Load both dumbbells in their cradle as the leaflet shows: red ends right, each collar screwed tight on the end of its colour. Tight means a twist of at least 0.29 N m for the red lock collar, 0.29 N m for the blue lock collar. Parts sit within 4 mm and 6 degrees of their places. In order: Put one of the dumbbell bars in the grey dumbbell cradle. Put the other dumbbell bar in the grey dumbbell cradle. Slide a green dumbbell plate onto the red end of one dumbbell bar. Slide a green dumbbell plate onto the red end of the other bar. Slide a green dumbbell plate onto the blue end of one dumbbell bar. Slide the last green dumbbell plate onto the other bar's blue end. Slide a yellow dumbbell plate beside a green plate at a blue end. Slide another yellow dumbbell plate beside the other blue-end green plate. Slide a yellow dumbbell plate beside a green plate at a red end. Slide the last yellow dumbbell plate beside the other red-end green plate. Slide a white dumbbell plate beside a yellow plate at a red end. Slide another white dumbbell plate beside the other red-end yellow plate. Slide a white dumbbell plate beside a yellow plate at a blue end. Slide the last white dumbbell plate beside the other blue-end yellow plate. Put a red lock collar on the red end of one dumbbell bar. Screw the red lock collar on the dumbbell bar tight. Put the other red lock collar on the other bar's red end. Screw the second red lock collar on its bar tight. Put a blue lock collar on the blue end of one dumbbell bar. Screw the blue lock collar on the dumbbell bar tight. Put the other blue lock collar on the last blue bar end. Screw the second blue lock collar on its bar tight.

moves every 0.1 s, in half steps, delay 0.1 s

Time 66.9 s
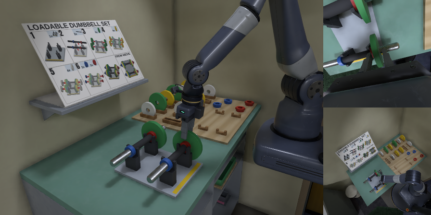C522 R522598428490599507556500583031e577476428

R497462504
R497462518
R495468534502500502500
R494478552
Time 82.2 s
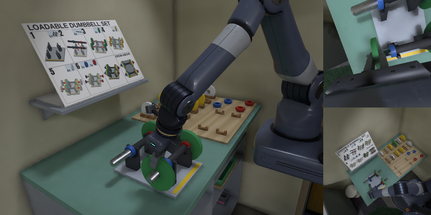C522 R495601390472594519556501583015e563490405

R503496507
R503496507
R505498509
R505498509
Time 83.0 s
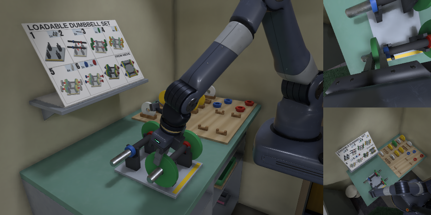C522 R498601394471594519557501582015e565488407

R503496509
R505498509
R505498507
R503498507
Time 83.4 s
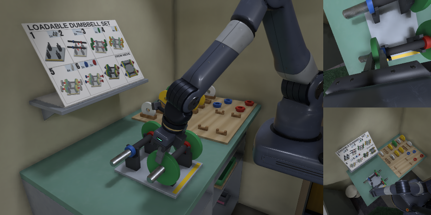C522 R499601396472594519556501583015e566487408

R501498506
R503498507
hold
R498498500
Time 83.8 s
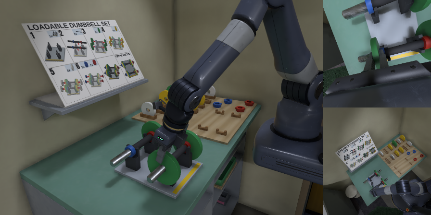C522 R499601396471594518556502583015e566486409

hold
hold
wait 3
R496502499500500500514
R496502499500500500512
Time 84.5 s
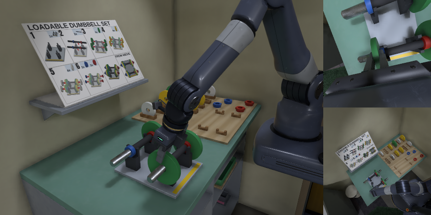C522 R499601396472594519557501582015e566487408

R498502500
hold
hold
hold
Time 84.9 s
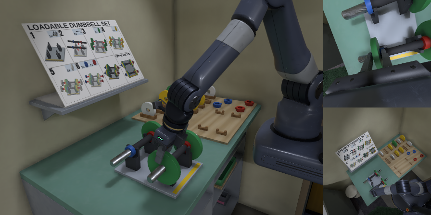C522 R500601396471594519556501583027e566486408

R498500498
R500494498
R503484496500500498504
R505476495
R507470493
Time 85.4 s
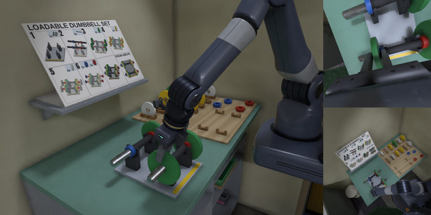C522 R500599396472594519556500583031e567485409

R511466496
R511466510
R512468526502500502500
R513476546
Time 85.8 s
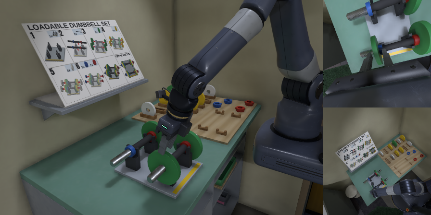C522 R503591396472594519556500583031e573481411

R517484563502500500504
R518492582502500500500
R518496594502500502500
R517498600502500502500
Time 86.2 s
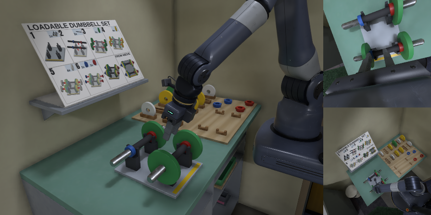C522 R507587409470593520556500583035e579476418

R516500597502500502500
R516500599504500503500
R517500602
R517500602502500502500
